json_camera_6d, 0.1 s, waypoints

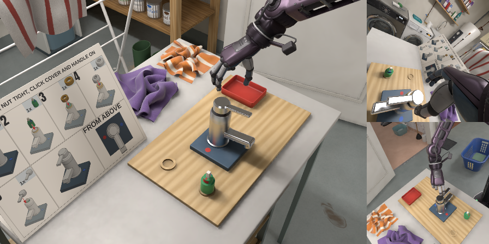R 119 -93 917, 0 71 71, -98 13 -14, 55, tips 13 7 105, 20 76 106, 5 75 105, -9 34 55, -18 33 49. Base. Camera 1683, 1 -71 -71
{"arm": {"position": [0.119, -0.093, 0.917], "rotation": [0.192, 0.693, -0.695, -0.981, 0.135, -0.137], "gripper": 0.055, "thumb": [0.013, 0.007, 0.105], "index": [0.020, 0.076, 0.106], "middle": [0.005, 0.075, 0.105], "ring": [-0.009, 0.034, 0.055], "little": [-0.018, 0.033, 0.049]}, "base": [0.000, 0.000, 0.000]}

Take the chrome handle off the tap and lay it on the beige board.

{"arm": {"position": [0.102, -0.084, 0.939], "rotation": [0.250, 0.688, -0.681, -0.968, 0.169, -0.184], "gripper": 0.061, "thumb": [0.013, 0.002, 0.104], "index": [0.020, 0.077, 0.105], "middle": [0.005, 0.077, 0.105], "ring": [-0.009, 0.034, 0.055], "little": [-0.018, 0.033, 0.050]}, "base": [0.000, 0.000, 0.000]}
